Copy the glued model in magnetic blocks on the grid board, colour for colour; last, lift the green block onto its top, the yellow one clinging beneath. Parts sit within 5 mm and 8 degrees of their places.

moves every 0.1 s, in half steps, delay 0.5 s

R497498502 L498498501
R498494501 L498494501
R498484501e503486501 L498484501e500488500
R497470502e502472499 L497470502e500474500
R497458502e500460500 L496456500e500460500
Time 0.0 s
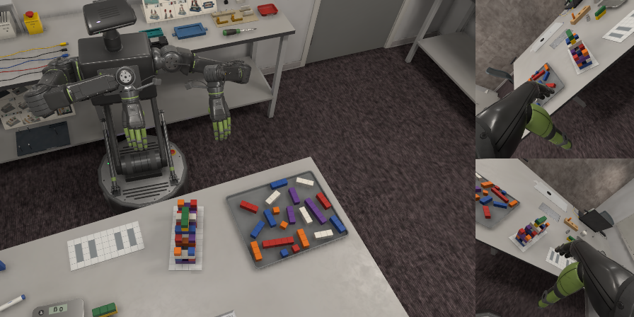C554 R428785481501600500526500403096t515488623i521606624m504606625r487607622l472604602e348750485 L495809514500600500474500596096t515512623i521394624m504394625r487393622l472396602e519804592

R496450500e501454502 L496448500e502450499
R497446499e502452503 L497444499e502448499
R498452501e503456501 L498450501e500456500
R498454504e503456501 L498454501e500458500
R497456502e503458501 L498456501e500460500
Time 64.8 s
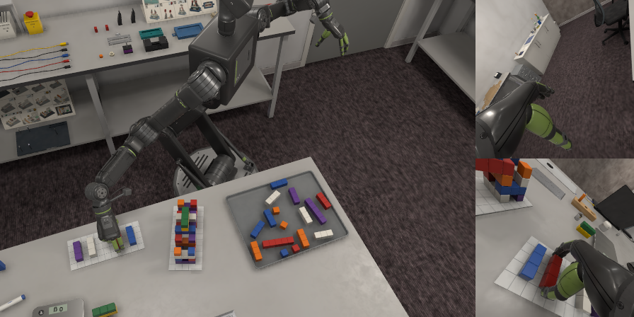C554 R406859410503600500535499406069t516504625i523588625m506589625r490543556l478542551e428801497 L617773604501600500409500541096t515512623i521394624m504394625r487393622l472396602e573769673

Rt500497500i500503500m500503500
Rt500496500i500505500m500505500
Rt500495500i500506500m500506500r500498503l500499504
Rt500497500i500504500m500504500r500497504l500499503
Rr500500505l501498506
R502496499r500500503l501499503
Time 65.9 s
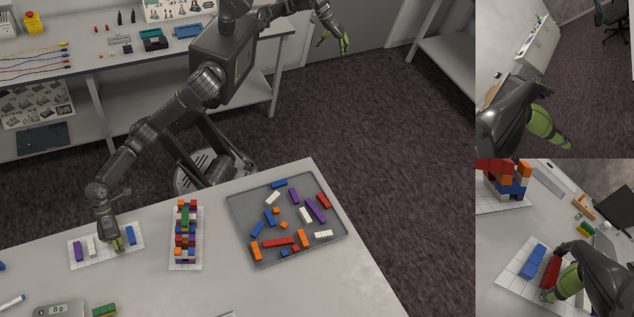C554 R406859410503600500535499406084t515497625i523596625m506596625r490541561l478540556e428801497 L617773605501600500409500542096t515512623i521394624m504394625r487393622l472396602e573769673

hold
R502498499r500499501
Rr500499501
R504496500t500505500i501494500m500494500
R513480502t500511500i501488500m500488500
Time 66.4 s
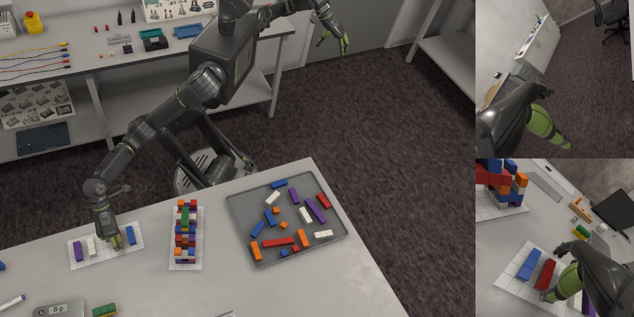C554 R406852410503600500535498406084t515497625i523596625m506596625r490541564l478539558e426800498 L617773605501600500409500541096t515512623i521394624m504394625r487393622l472396602e573769673

R526460500500498500500t500511500i500488500m500488500
R554440500500494500500t500511500i500488500m500488500e499502517
R579428503500488500500t500510500i500488500m500488500
R596422504500482500500t500510500i500488500m500488500
R603418503500476500500t500509500i500495500m500495500
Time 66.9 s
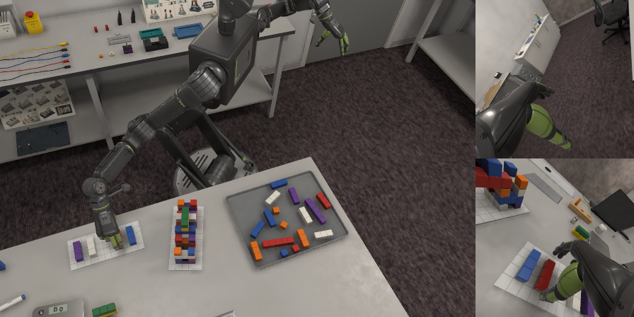C554 R406851410503600500535499406077t515501625i524592625m506592625r490540566l479539559e425799499 L617773604501600500409500541096t515512623i521394624m504394625r487393622l472396602e573769673

R603418503502470499500t500501500i500498500m500498500
R603416503502468499500t501513497i499492498m500492497r500500498l500500499
R604418501500466500500t500503499i500498499m500498499r500501500l500500501
R609426501500466500500t500513498i499494499m500494499r500500499l500500499
R619452502502466499500t499496501i500503501m500503501r500500501l500500501
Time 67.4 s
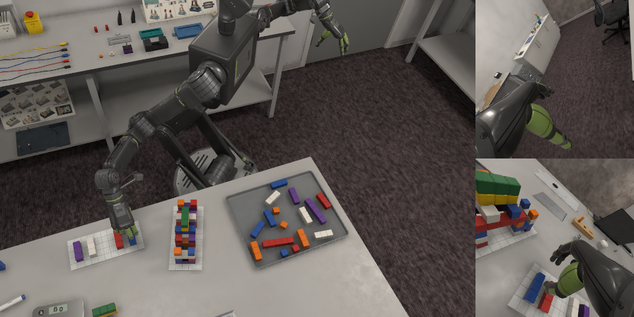C554 R424833411503600499545498411040t515518625i524572626m506572626r490540566l479539559e424799503 L617773605501600500409500541096t515512623i521394624m504394625r487393622l472396602e573769673

R627478504502466499500t500504500i500499500m500499500r500500499l500500499
R630494505500468500500t500495501i501504501m500504501r500500501l500500501
R632498505500468500500
R632504505500468500500m500502501
R630508505499468498500
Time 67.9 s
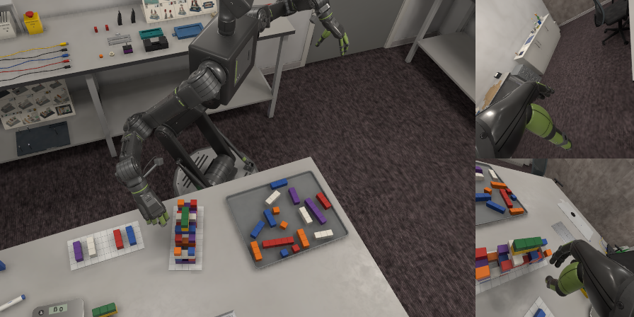C554 R452813412502600500569499428022t516529623i523566624m506566624r490540565l479539559e422794496 L617773605501600500409500541096t515512623i521394624m504394625r487393622l472396602e573769673

R627520504499468498500
R627530504499466498500
R624538503499466498500
R623542504499468498500
R623546504499468498500
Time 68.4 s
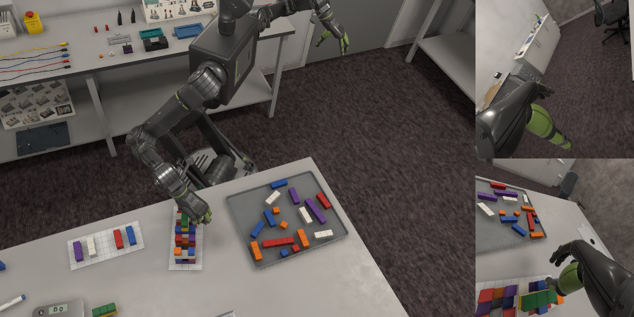C554 R487812413501600501588500452031t515524624i524570626m506570625r490540566l478539560e427793481 L617773604501600500409500541096t515512623i521394624m504394625r487393622l472396602e573769673

R623548504499468498500
R621550505499468498500
R621548505498468497500
R621548503498468497500
R621548503498468497500
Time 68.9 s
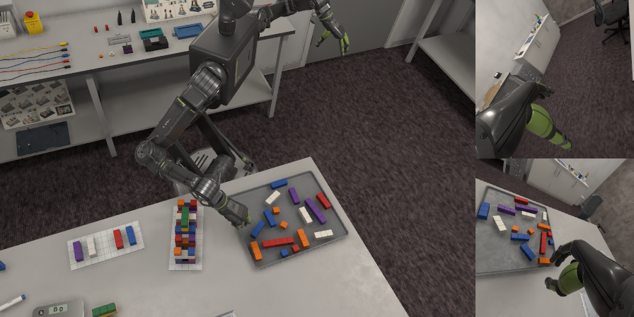C554 R521822414500600501598500481031t515524624i524570626m506570625r490540566l478539560e438791463 L618773604501600500409500541096t515512623i521394624m504394625r487393622l472396602e573769673

R623548504498472497500
R624546506498476497500
R617544508499482498500
R603542507499488498500
R574538506498494497500
